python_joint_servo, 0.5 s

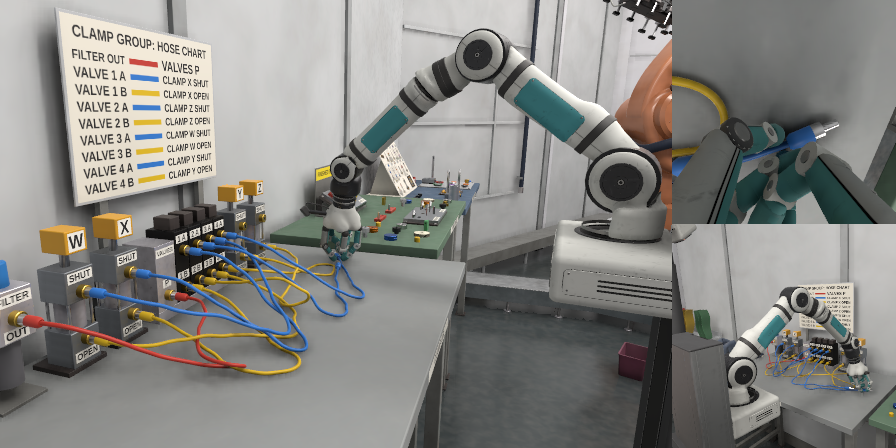R joints 8 44 88 -14 37 128, 695 -130 16, 17 -18 -97, -58 -81 5, 21, tips 0 -13 147, -20 6 93, 17 23 146, -8 11 146, 13 4 124. Torso joints 670. Base. Camera 160 1069 393, 40 -89 -22, -91 -41 1
arm.servo_j([0.145, 0.766, 1.543, -0.248, 0.654, 2.230])
arm.gripper.move(0.021)
arm.move_thumb(0.000, -0.013, 0.147)
arm.move_index(-0.020, 0.006, 0.093)
arm.move_middle(0.017, 0.023, 0.146)
arm.move_ring(-0.008, 0.011, 0.146)
arm.move_little(0.013, 0.004, 0.124)
torso.move(0.670)
base.move(0.000, 0.000, 0.000)

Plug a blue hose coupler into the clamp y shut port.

arm.gripper.move(0.001)
arm.move_thumb(0.000, -0.006, 0.146)
arm.move_ring(-0.003, 0.002, 0.146)
arm.move_little(0.013, 0.005, 0.122)
